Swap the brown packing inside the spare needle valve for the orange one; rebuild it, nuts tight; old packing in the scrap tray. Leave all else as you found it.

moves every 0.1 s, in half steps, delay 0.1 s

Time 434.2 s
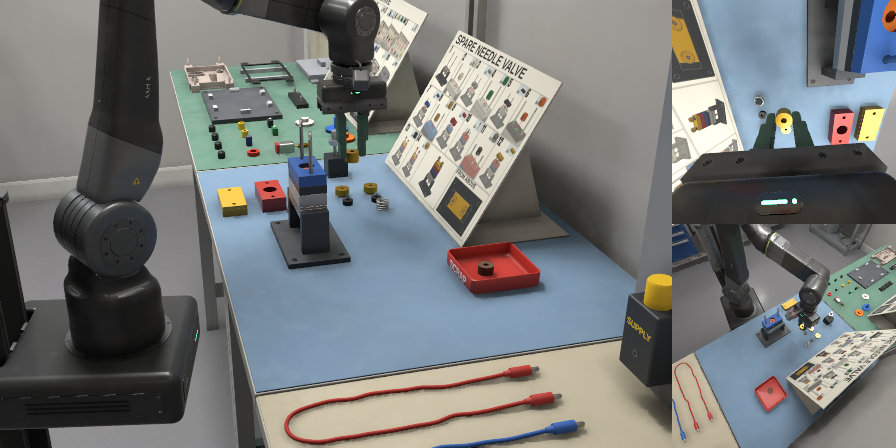C524 R506619592500600500403500476023e432524550

R492416480
R487418473
R482420466
R474430455
R467444444
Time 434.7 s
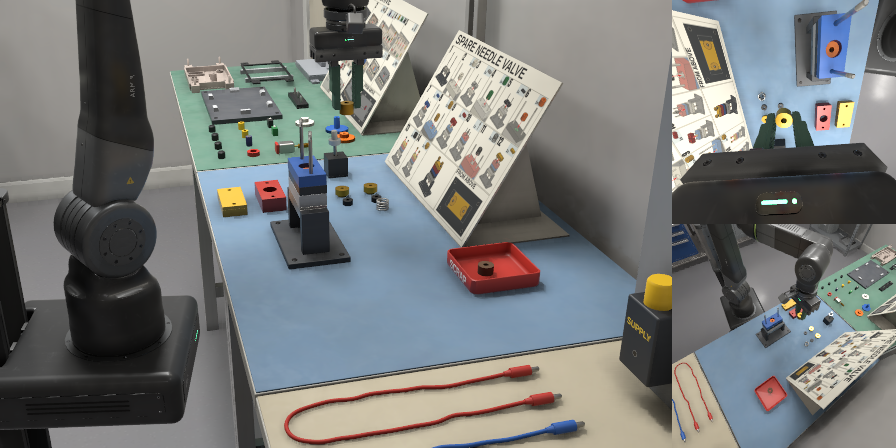C524 R503597586500600500403500476023e423521542

R458466433
R452484427
R451494425
R455504430
R471536449
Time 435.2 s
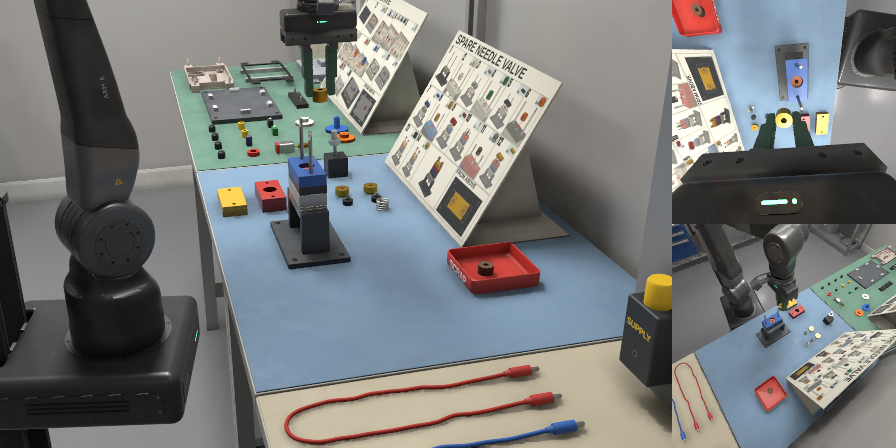C524 R492588568500600500403500476023e408521530

R486566471
R496574489
R497566499
R500554500
R502542499
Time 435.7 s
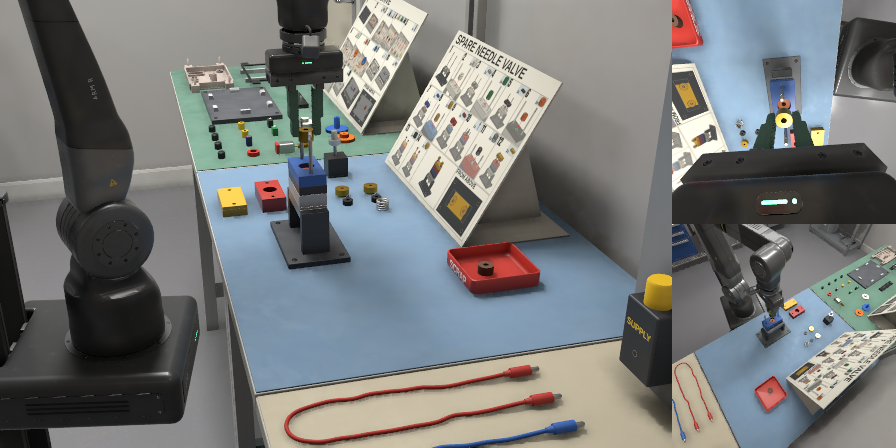C524 R487603561500600500403499476023e404521528

R502526499
R500514500
R500506500
hold
hold
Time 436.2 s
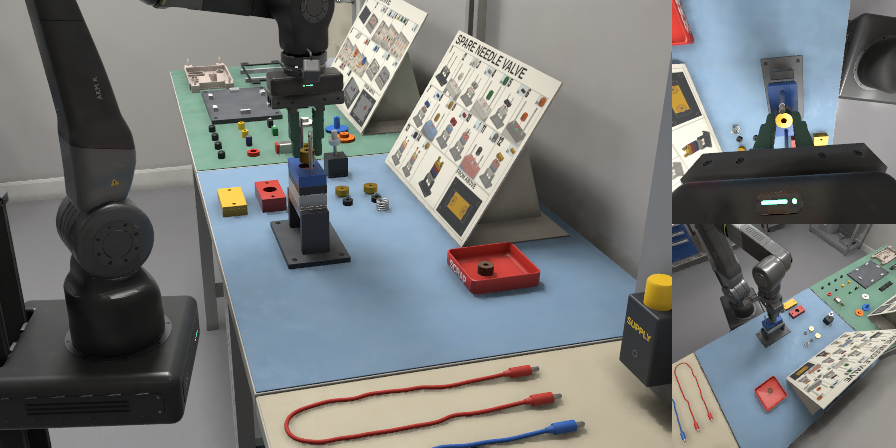C524 R488610561500600500403500476023e406521530

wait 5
R501500502
hold
hold
hold
hold
R497500499
R497502499
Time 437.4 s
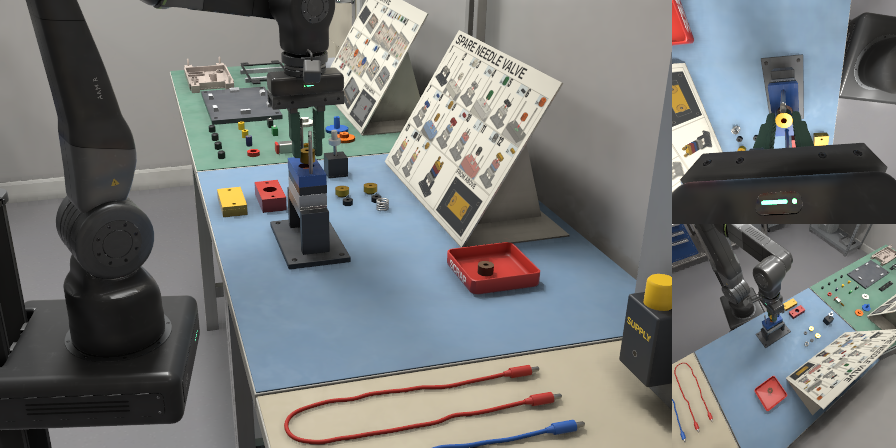C524 R488610561500600500403500476023e407521530

R497502499
R498504501
R498504501
R500504500
R499504498
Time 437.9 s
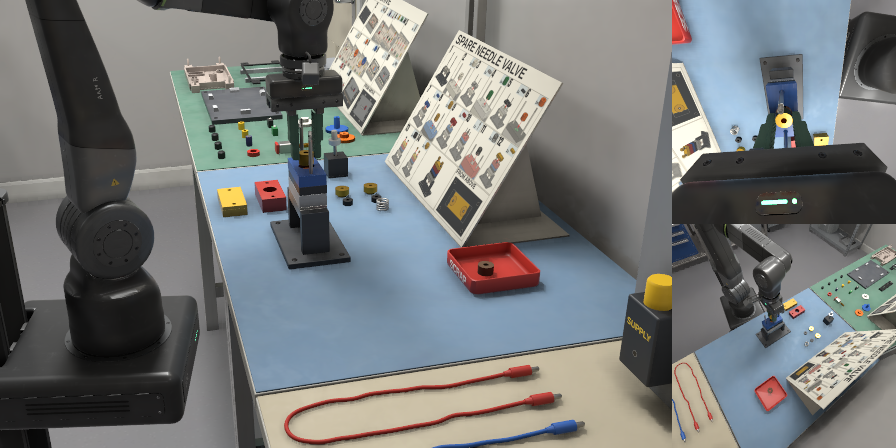C524 R487611561500600500403500476023e407521530

R499506498
R500506500
R500506500
R500504500
R500504500
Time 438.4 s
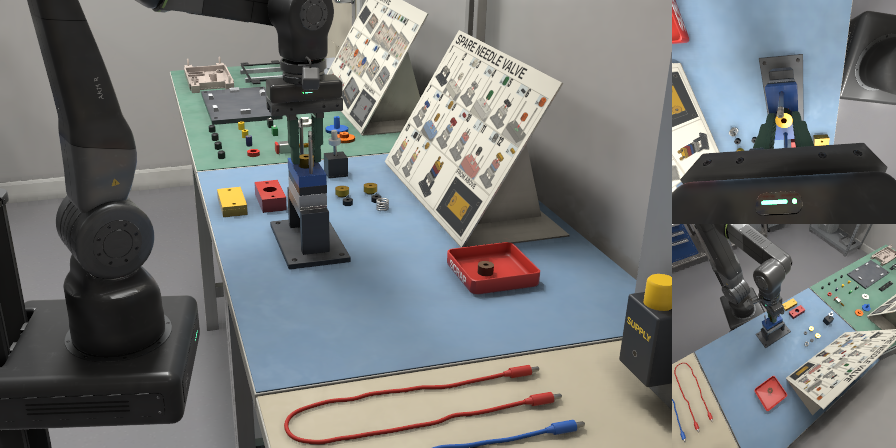C524 R487613561500600500403500476023e407521530

R500504500
R499504498
R499504498
R500504500
R500506500
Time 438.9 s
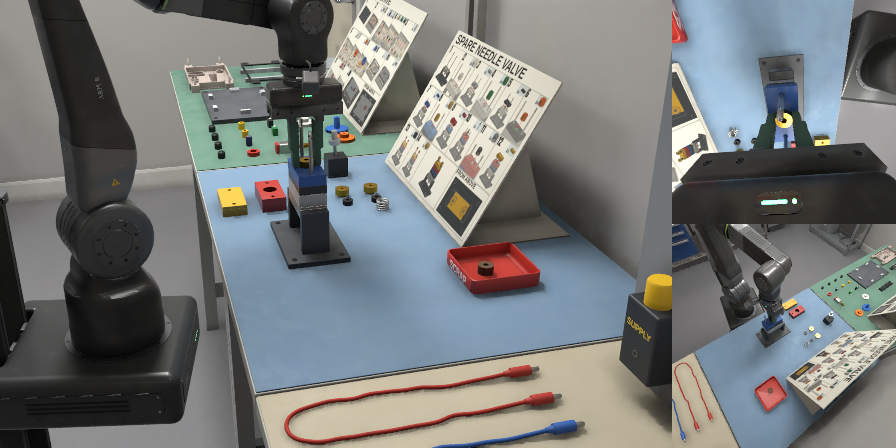C524 R487614561500600500403500476023e407521530

R500500500
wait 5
R499500498500500500515
R499500498500500500513
hold
R500500500
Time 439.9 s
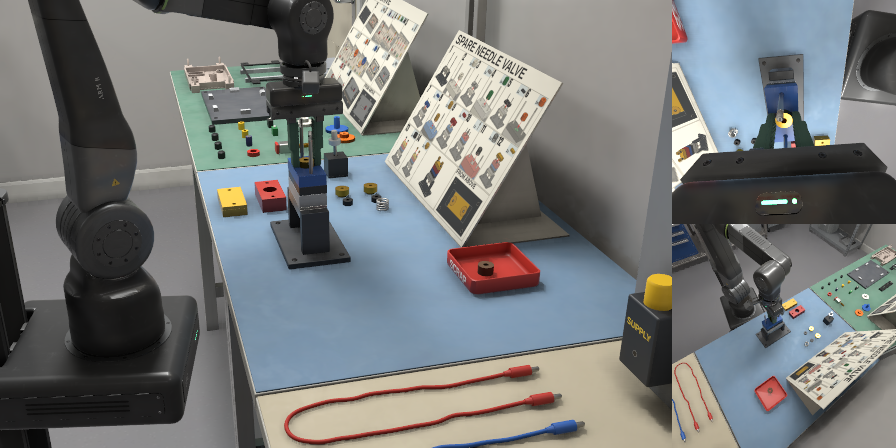C524 R487614561500600500403500476024e407521530

hold
hold
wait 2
R500490500
R500478500
R500464500
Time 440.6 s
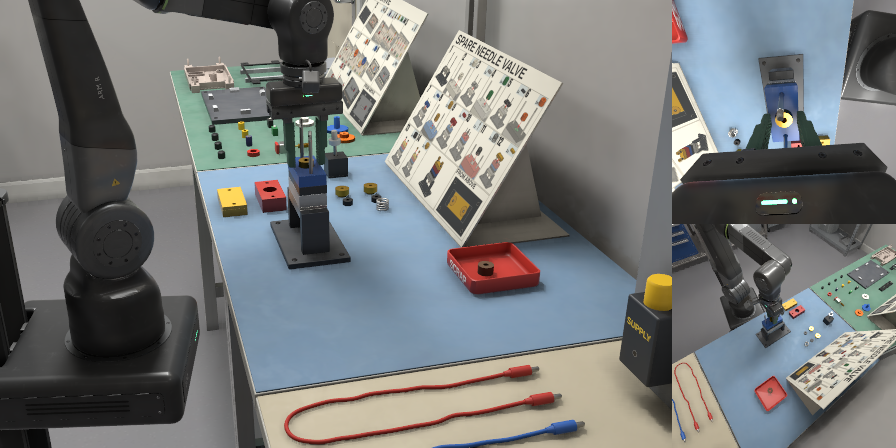C524 R487613561500600500403500476036e407521530

R502450499500500500520
R501434502
R500424504
R492422518
R483432534
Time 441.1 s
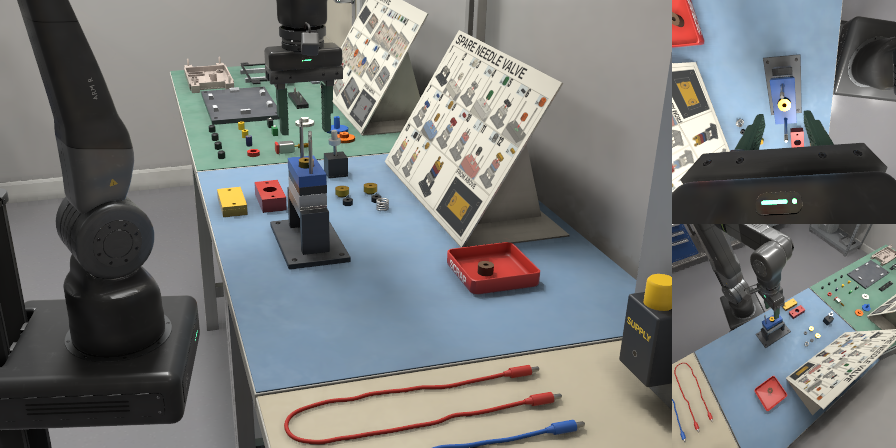C524 R487598561500600500403500476056e403521528

R475462557
R467490575
R464506583
R464514583
R463528581
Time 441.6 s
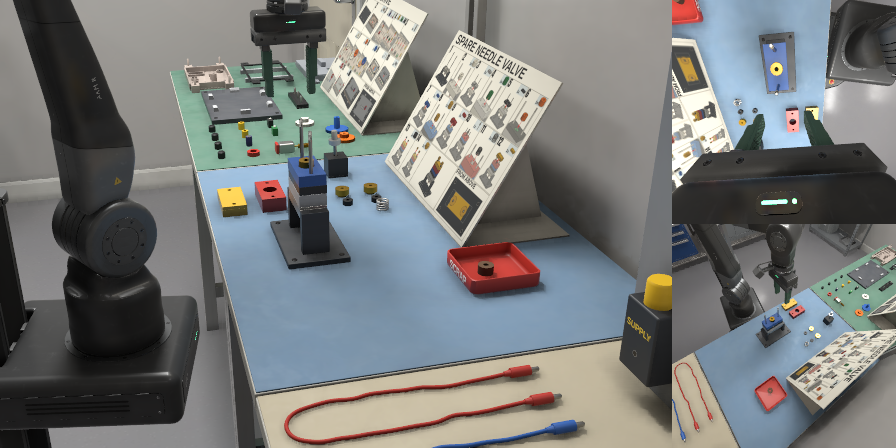C524 R480590577500600499403500476056e405521526

R465540574
R471556563
R478570554
R483578545
R487584537
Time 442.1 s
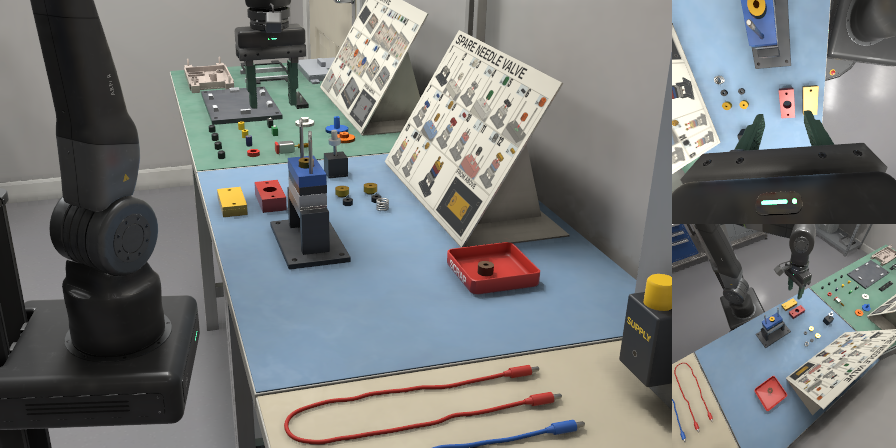C524 R472602596500600499403500476056e411521531

R489588532
R491588527
R492590518
R491590510
R493584503
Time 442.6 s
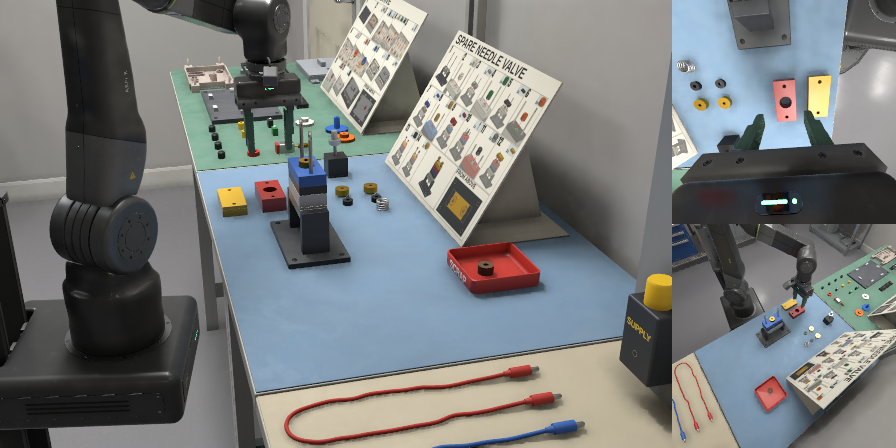C524 R469626605500600499403500476056e418521544

R497576499
R501562497
R501548497
R499532498
R501518497
